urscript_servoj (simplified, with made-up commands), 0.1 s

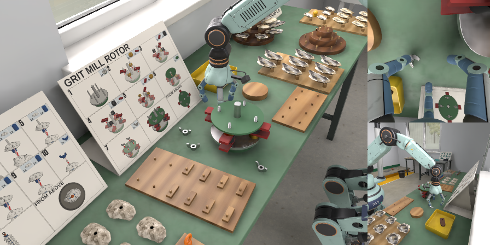R joints -10 39 81 -3 50 -46, 551 105 768, 0 0 -100, 52 85 0, 82, tips 0 -49 147, 43 25 146, -42 24 147. Torso joints 155. Base. Camera 200 930 1441, 39 -66 -65, -88 -47 -6
servoj([-0.1819, 0.6744, 1.4060, -0.0485, 0.8712, -0.8112])
rq_move(108)
set_thumb([0.000, -0.049, 0.147])
set_index([0.043, 0.025, 0.146])
set_middle([-0.042, 0.024, 0.147])
set_torso([0.155])
set_base([0.000, 0.000, 0.0000])

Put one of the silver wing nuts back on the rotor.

servoj([-0.1769, 0.6671, 1.4241, -0.0463, 0.8601, -0.8171])
rq_move(107)
set_thumb([0.000, -0.050, 0.147])
set_index([0.042, 0.025, 0.146])
set_middle([-0.042, 0.024, 0.146])
